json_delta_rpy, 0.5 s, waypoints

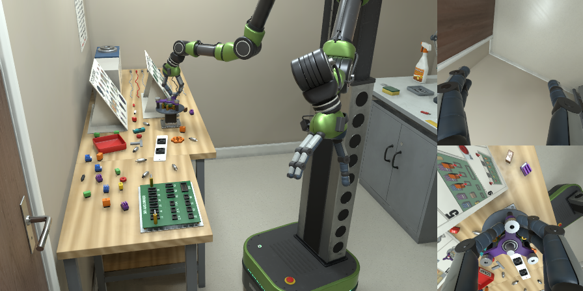R 399 -635 953, -5 4 -100, -79 60 7, 19, tips 0 -18 145, 12 19 147, -12 19 146. L 532 685 1182, 33 34 -88, -94 6 -33, 126, tips 0 75 145, 12 -74 147, -12 -74 147. Base. Camera 1100 1330 1654, -39 -81 -43, -90 43 1

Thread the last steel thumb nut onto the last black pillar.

{"right": {"position": {"x": 0.9, "y": 0.8, "z": 0.1}, "rotation": {"roll": -0.1, "pitch": 0.0, "yaw": 0.1}, "grip": 0.27, "thumb": {"thumb_x": 0.0, "thumb_y": -8.1, "thumb_z": 0.0}, "index": {"index_x": 0.0, "index_y": 8.6, "index_z": -0.9}, "middle": {"middle_x": 0.0, "middle_y": 5.7, "middle_z": 0.0}}, "left": {"position": {"x": 0.2, "y": 0.1, "z": -0.2}, "rotation": {"roll": -0.1, "pitch": 0.0, "yaw": 0.0}}}
